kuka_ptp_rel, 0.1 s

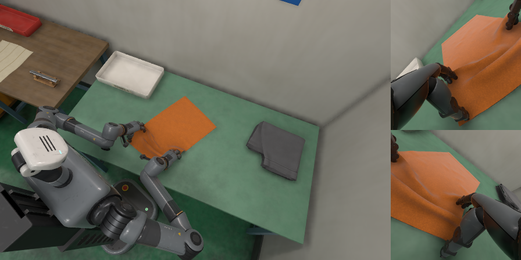R joints 24 64 -64 143 12 -80 81, 406 -119 19, -5 1 -100, 100 4 -5, 96, tips 17 -13 122, 30 112 120, 6 116 122, -18 103 121. L joints 12 57 -57 143 3 -84 75, 398 125 18, -1 1 -100, -100 1 1, 81, tips 17 2 123, 28 -95 124, 6 -95 124, -17 -91 122. Torso joints 606. Base. Camera 178 -403 1162, 38 24 -90, 65 -75 8

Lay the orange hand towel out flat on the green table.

R: PTP_REL {A1 -0.08, A2 -0.30, A3 0.02, A4 0.04, A5 -0.13, A6 -0.65, A7 0.53}
R: SET_index({index_x -0.5, index_y -3.8, index_z 1.2})
L: PTP_REL {A1 -0.06, A2 0.25, A3 0.42, A4 0.07, A5 1.02, A6 0.30, A7 -0.26}
L: GRIP(91.4)
